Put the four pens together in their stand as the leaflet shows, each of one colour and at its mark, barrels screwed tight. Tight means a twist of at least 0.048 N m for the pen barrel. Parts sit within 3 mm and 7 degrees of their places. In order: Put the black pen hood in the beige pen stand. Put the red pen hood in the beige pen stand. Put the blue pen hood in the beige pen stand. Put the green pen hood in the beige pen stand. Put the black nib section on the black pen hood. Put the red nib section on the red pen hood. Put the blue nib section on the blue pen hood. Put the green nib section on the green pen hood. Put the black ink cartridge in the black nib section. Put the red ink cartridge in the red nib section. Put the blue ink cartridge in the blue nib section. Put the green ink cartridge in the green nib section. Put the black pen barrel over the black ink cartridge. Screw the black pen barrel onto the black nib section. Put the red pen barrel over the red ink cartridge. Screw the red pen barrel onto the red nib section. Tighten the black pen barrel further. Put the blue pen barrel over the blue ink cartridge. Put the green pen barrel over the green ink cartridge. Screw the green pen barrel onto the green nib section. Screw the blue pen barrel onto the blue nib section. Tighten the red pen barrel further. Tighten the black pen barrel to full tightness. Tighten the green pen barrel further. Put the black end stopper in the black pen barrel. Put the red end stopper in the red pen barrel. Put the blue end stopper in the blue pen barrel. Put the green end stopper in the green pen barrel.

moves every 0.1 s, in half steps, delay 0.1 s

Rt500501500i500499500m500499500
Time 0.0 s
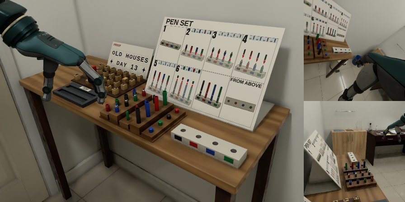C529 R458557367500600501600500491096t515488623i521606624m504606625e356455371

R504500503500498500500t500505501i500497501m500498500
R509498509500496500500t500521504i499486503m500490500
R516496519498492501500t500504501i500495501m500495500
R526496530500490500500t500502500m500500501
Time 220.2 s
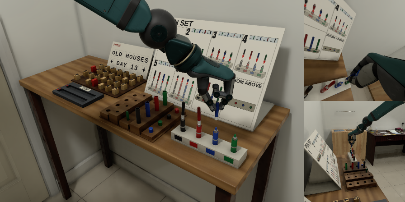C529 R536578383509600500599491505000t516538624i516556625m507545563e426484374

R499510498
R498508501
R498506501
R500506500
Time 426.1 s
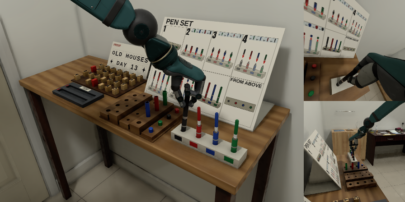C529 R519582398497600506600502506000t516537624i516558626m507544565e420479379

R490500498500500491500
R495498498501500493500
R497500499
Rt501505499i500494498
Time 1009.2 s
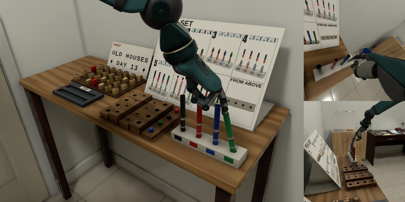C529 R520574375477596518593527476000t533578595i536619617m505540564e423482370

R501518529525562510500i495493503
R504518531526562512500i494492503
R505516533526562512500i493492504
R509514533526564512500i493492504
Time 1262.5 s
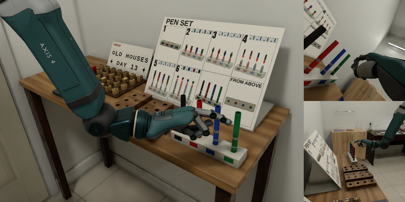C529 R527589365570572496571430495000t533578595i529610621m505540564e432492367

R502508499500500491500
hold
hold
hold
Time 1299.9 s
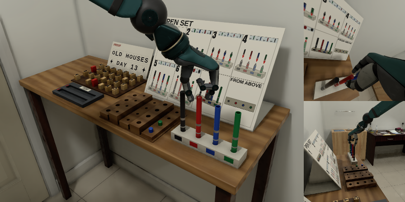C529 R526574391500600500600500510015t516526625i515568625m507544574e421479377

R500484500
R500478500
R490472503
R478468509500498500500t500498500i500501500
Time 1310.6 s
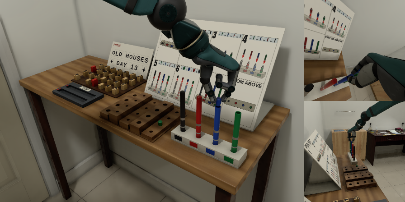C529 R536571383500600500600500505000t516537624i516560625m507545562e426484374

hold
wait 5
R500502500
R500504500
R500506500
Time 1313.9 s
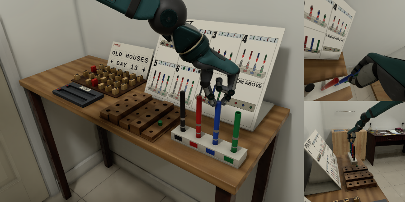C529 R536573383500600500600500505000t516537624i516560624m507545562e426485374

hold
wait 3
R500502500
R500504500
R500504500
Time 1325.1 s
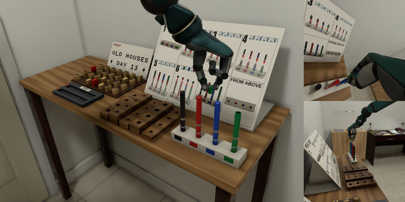C529 R534565385499600500600501506002t515534624i516557625m507545563e423481375

R545512460499506498500
R534516470500506500500
R521518479
R512514488
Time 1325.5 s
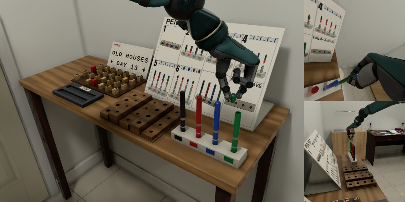C529 R544567376499600500600501500002t515534624i516557625m507545563e431491371

R504510494
hold
R500500500499500498500
hold
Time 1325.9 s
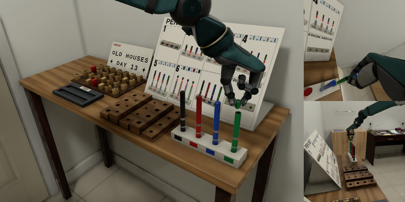C529 R545569375499600500600501500002t515534624i516557625m507545563e432492371

hold
R500500500
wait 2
R500502500
R500504500
R502506499
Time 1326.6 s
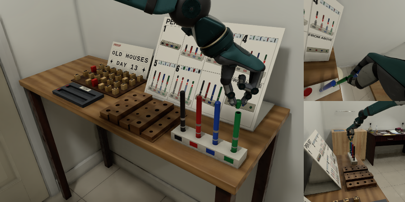C529 R545569375500600500600500500002t515534624i516557625m507545563e432492371

R502508499
R502508499
R499508498
R500506500
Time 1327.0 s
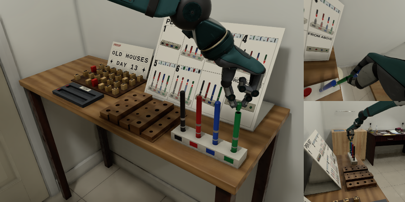C529 R546570375500600500600500500002t515534624i516557625m507545563e432492371

R500506500
hold
hold
hold
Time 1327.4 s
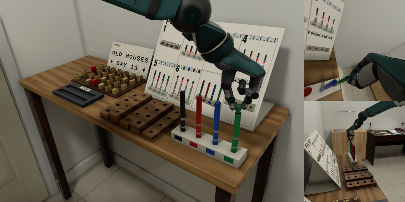C529 R546572375500600500600500500002t515534624i516557625m507545563e432493371

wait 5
R501500502
hold
R499502503
hold
R500502500
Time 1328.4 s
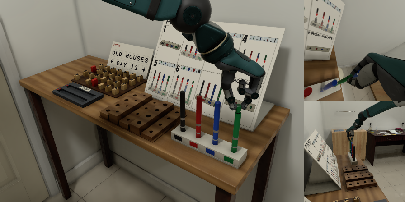C529 R546572375500600500600500500002t515534624i516557625m507545563e433493371

R502502499
R500504500
R500504500
hold
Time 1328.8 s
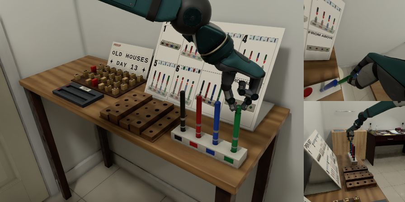C529 R546573375500600500600500500002t515534624i516557625m507545563e433493371

R500502500
R500504500
R500504500
R500504500
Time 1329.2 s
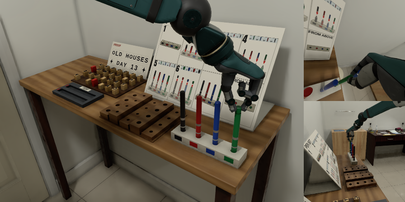C529 R546573375500600500600500500002t515534624i516557625m507545563e433493371

hold
R500502500
R500504500
hold
R500506500
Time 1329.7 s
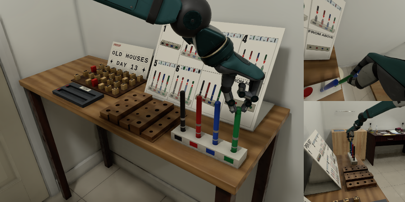C529 R546574375500600500600500500002t515534624i516557625m507545563e433494371

R500508500
hold
R500500500
hold
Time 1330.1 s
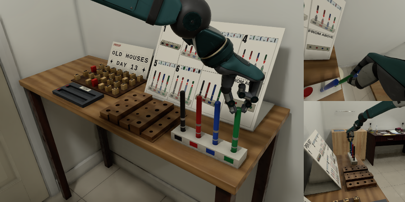C529 R546574375500600500600500500002t515534624i516557625m507545563e433494371

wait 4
R500500500
R500496500
R501494502
R501494502
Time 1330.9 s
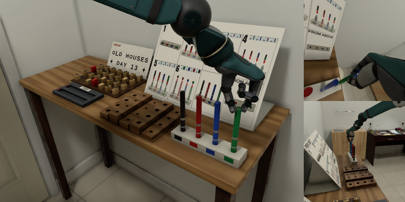C529 R546573375500600500600500500002t515534624i516557625m507545563e433494371

hold
R500498500
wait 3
R500502500
hold
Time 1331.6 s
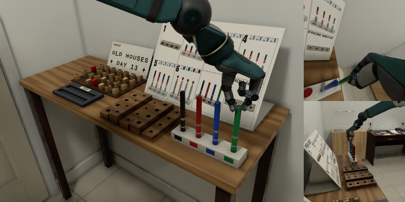C529 R546573375500600500600500500002t515534624i516557625m507545563e433494371

R498504501
R498504501t502510497i502491497
Rt501503499i501497499
Rt500499500i500501500
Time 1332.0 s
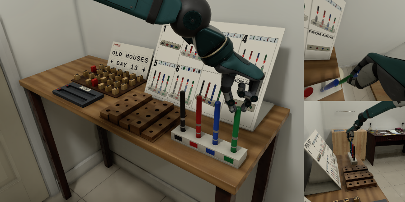C529 R546574375500600500600500500002t515534624i516557625m507545563e433494371

Rt500497500i499503500
Rt500495500i499505500
Rt500492500i499509500m500499505
Rt500495500m500499504
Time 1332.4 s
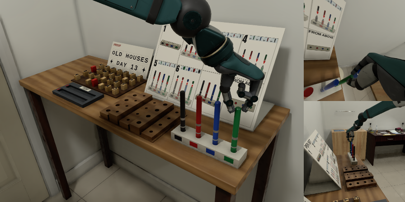C529 R546574375500600500600500500009t515530624i516561625m507545563e433494371

Rt500498500i500504500m500499507
Ri500501500m500500504
Rm500501504
Rm500500502
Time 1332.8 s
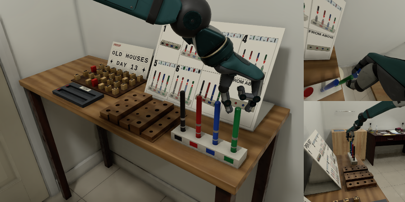C529 R546574375500600500600500500015t515526624i515567625m507544571e433494371

Rm500500502
Rm500500502
hold
Rm500500502
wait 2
R500494500
R500488500
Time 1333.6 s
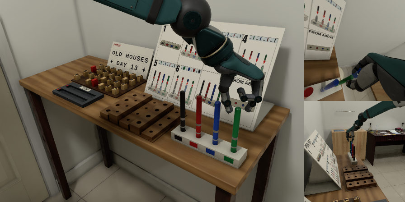C529 R546574375500600500600500500014t515526624i515567625m507544574e433494371

R499482498
R497478499
R495472498
R486468498
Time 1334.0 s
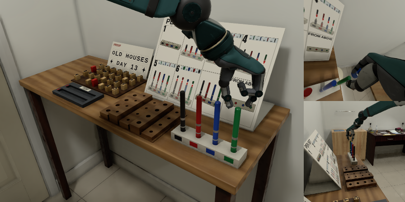C529 R546570375500600500600500500014t515526624i515567625m507544574e432492371

R466466494500502496500
R449472491500502491500t500498500i500502500
R437480489500502482500
R431492487500502478500t500494500i500505500
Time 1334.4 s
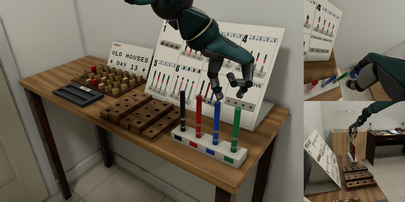C529 R538564374505600500600495499016t515525624i515568625m507544574e425484371

R429502486500502473500t500492500i500508500
R429508486499502470500t500495500i500505500
R430516485499504467500t500486500i500514500
R430520483499504467500t500496500i500504500
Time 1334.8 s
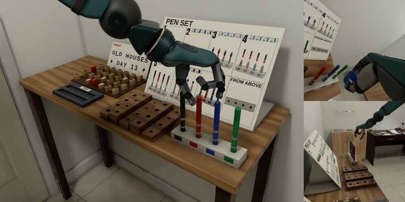C529 R524564371526597499597474498026t515518624i515575626m507544574e412471370

R431524482498504468500t500486500i500513500
R432524484498504468500t501496500i500504500
R442522486498504472500t501485500i500514500
R452520488498502477500t500481498i500519498
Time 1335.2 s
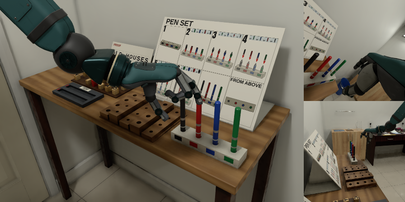C529 R511568367548588498588452495044t515507625i515587626m507544574e405467369

R466516490498502483500
R476512492499502489500
R489506496
R496502500
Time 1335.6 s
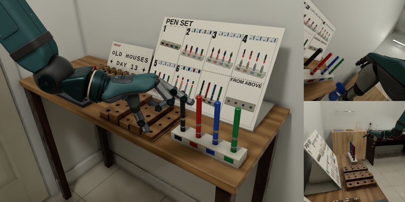C529 R505570365557582496582443495071t515489623i515606624m507544574e406468368

R500500500
hold
hold
hold
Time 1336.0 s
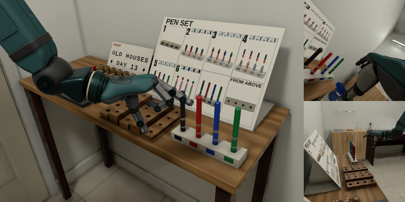C529 R504571365557582496582443495072t515488623i515606624m507544574e406468368

hold
hold
hold
hold
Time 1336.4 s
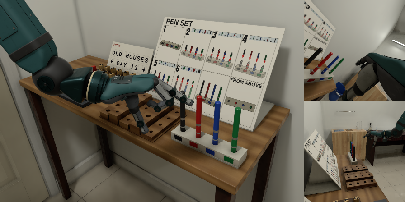C529 R504571365557582496582443495072t515488623i515606624m507544574e406468368

hold
hold
hold
hold
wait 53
done
